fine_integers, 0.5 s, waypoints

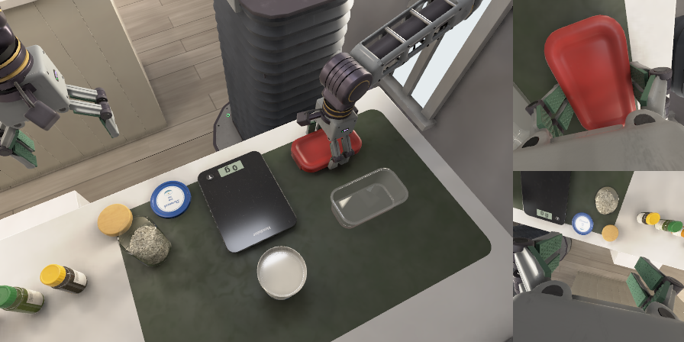R 439 -575 303, 0 0 -100, 0 -100 0, 112. L 480 -99 20, -1 0 -100, -100 0 1, 97. Camera 824 -425 712, -45 18 -88, 42 91 -4
43926,-57539,30317,-31389,14,45,11191,48045,-9915,2005,22171,-22181,-28,9691

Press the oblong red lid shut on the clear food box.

43926,-57571,30296,-31392,12,32,11196,48496,-9938,5402,22171,-22184,3,8399
